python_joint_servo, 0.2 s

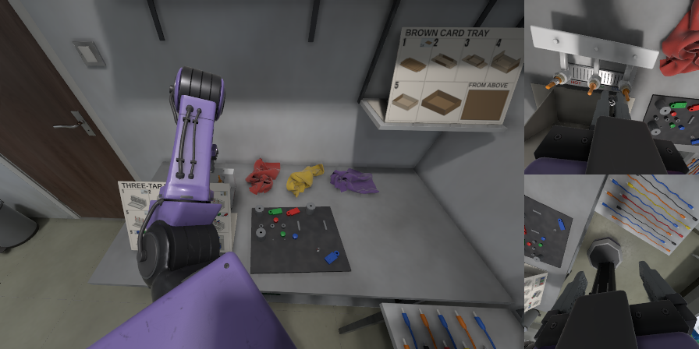R joints 168 33 40 112 -3 -99 76, 392 -161 492, 0 0 -100, 0 -100 0, 94. L joints 137 38 -56 85 41 -53 -17, 278 696 199, 1 -1 -100, 77 -64 1, 13. Torso joints 824. Base. Head 53 45. Camera 99 65 782, 42 56 -71, 80 -60 0
right.servo_j([2.930, 0.581, 0.701, 1.956, -0.055, -1.721, 1.318])
right.gripper.move(0.094)
left.servo_j([2.393, 0.666, -0.981, 1.486, 0.710, -0.927, -0.303])
left.gripper.move(0.013)
torso.move(0.824)
base.move(0.000, 0.000, 0.000)
head.move(0.928, 0.791)

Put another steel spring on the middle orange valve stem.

right.servo_j([2.928, 0.582, 0.699, 1.955, -0.058, -1.721, 1.316])
left.servo_j([2.417, 0.730, -1.030, 1.458, 0.698, -0.924, -0.358])
left.gripper.move(0.008)
